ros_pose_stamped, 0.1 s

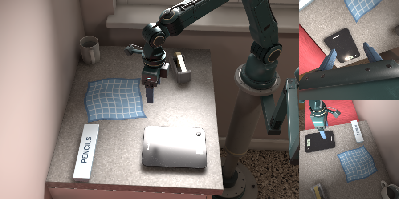R 401 242 1074, 0 0 -100, -22 -98 0, 77. Camera 371 1035 1909, 4 -67 -74, -100 -5 0
pose: {position: {x: 0.4013, y: 0.2418, z: 1.0740}, orientation: {x: -0.994, y: 0.109, z: 0.001, w: 0.000}}
gripper: {position: 0.0766}

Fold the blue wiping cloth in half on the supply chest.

pose: {position: {x: 0.4515, y: 0.2203, z: 1.0560}, orientation: {x: -0.973, y: 0.229, z: 0.001, w: 0.000}}
gripper: {position: 0.0656}
